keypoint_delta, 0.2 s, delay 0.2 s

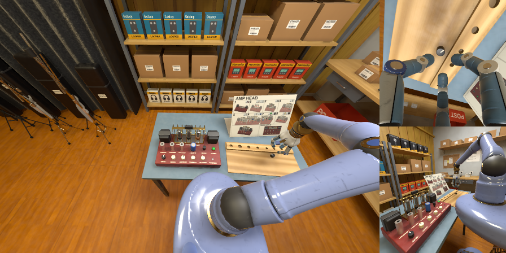R 527 672 360, -1 100 0, 14 0 99, 32, tips 0 -24 147, 21 12 146, -21 12 147. Base. Head 0 52. Camera 794, 0 79 61, 100 0 0

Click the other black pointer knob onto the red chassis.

R519545501505501498501500507t500500500i500499500m501500500
